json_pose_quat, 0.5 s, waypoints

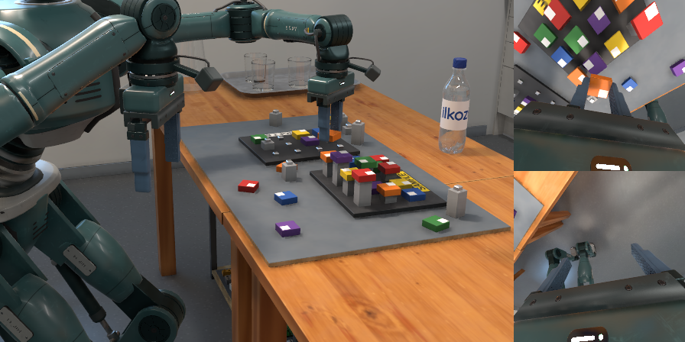R 355 -324 974, 0 0 -100, 0 -100 0, 110. L 535 200 875, 0 0 -100, -40 -91 0, 35. Base. Camera 678 -1183 1308, -20 92 -35, 98 21 0
{"right": {"position": [0.355, -0.324, 0.974], "rotation": [0.001, -1.000, 0.000, 0.000], "gripper": 0.110}, "left": {"position": [0.535, 0.200, 0.875], "rotation": [0.001, -0.978, 0.207, -0.002], "gripper": 0.035}, "base": [0.000, 0.000, 0.000]}

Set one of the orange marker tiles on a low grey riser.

{"right": {"rotation": [0.000, -1.000, 0.000, 0.000]}, "left": {"position": [0.517, 0.392, 0.869], "rotation": [-0.002, -0.924, 0.383, 0.000], "gripper": 0.027}}
